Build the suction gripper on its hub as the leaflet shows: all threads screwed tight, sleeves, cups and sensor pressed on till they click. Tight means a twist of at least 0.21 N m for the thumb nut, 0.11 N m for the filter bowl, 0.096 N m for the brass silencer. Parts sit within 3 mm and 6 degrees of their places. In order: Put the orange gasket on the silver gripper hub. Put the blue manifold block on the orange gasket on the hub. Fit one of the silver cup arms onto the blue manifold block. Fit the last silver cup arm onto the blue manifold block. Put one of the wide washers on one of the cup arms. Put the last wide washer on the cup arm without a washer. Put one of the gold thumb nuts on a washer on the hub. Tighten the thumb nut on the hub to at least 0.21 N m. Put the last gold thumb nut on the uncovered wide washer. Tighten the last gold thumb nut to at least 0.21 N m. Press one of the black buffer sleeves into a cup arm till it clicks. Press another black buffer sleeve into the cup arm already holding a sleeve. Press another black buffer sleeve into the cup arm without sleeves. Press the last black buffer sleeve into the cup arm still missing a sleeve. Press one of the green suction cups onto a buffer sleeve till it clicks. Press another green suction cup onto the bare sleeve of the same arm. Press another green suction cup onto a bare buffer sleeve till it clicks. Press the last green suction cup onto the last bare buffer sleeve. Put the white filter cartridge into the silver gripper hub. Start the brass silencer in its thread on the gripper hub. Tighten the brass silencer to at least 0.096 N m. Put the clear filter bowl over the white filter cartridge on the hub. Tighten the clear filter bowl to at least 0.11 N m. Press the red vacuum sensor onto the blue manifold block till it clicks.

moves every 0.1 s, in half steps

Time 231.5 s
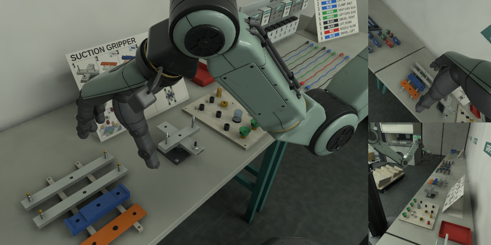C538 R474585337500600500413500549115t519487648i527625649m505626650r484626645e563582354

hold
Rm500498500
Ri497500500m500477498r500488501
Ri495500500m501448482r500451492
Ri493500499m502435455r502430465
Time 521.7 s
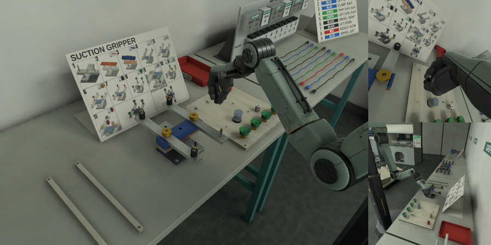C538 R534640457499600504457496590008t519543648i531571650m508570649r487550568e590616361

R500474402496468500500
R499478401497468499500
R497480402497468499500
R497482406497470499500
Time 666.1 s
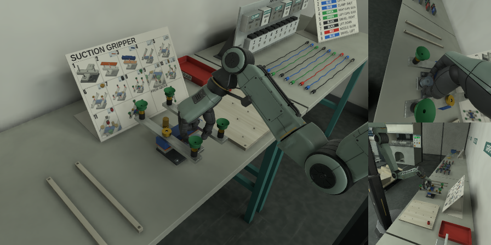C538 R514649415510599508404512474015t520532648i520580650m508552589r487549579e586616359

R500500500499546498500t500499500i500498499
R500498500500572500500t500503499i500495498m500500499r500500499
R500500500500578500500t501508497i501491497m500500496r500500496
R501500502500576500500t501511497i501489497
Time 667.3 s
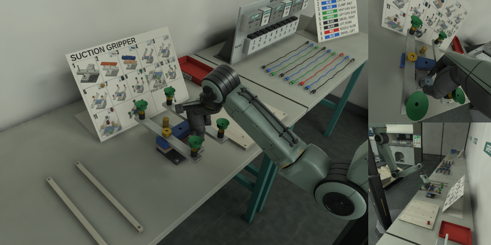C538 R514649416507599489482512598013t519533648i521578650m508553578r487550569e587619346

R502498499501578497500t502510498m500501498r499501498
R502498499501570497500t501505499i501494499r500501500
R502498499500552500500t499500500i500499500m500500501r500500501
R500498500500512500500t500499500i500501500
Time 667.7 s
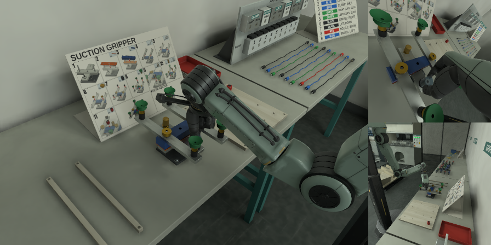C538 R514649416501599488526512596015t519532648i521579650m508553577r487551569e579617349

R498498501499460498500t500499500r500499501
R499500498497428499500t500499500i500501500
R499500498498420501500i500501500
R499500498501422502500t500499500i500501500
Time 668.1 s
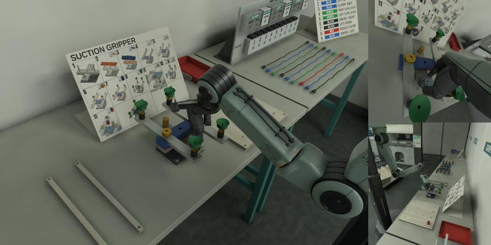C538 R514649415508599489476513596017t519531648i521582650m508553578r487550570e585619347

R499500498501426502500
R499500498500426500500
R499500498501426502500
R500500500499428503500
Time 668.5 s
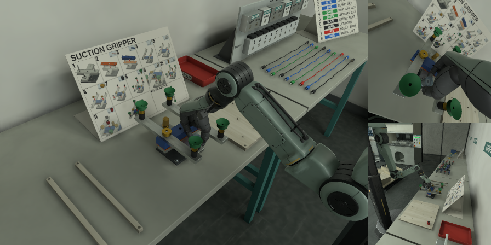C538 R514649415513599495433512574017t520531648i521582650m508553578r487550570e591620346

R500500500498430501500t500499500i500501500m500499505r500499505
R499500498498428501500m500499506
R499500498499428503500i499501500
R502498499499426503500m500500503r500500502
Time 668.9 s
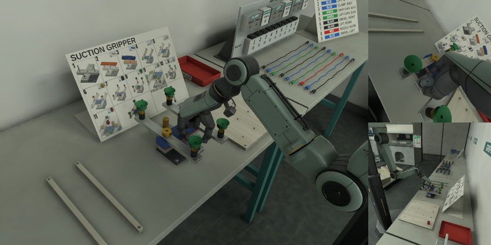C538 R514649415513599502405512528018t520530648i521583650m508552584r487549574e590619351

R502498499500424500500m500500503r500500503
R500500500500430500500t500502500i500497500m499501506r500500505
R499500498497446499500t500505500i501494500
R500500500497474499500t500509500i501491500
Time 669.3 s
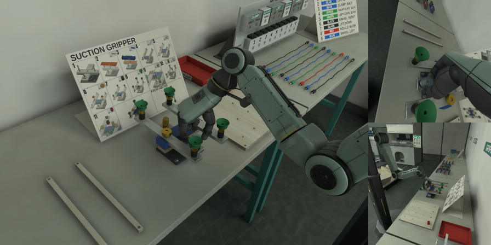C538 R514649415510599508403512478016t520531648i520581650m508552589r487549579e586616358

R500500500500522500500t500499500i500499500
R500500500500562500500t500503499i501496499m500500499r500500499
R502500499500578500500t500508497i501492497m500500496r500500496
R501500502500578500500t501511497i501489497
